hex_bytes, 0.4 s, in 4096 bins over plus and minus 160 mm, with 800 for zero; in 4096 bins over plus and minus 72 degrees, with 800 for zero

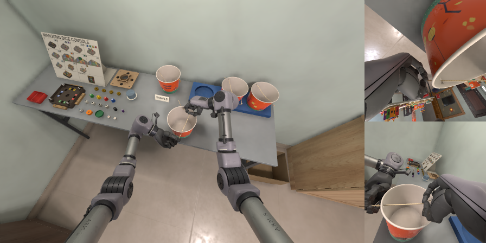R 38 637 386, -40 91 -13, -77 -25 59, 0, tips 13 42 108, 21 48 110, 5 45 62, -12 43 56, -28 40 51. L -9 691 252, 93 -17 -32, -12 -98 16, 0, tips 12 -44 107, 21 -47 108, 5 -45 63, -12 -43 56, -28 -40 51. Base. Head 0 62. Camera 1596, 0 88 47, 100 0 0

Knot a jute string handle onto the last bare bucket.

800800800800800800FFF7FD7DC81C800824828800800800800800800800800800835816805800800800FFF7FD82581C80C7DD81F800800800800800800800800800800800800800800
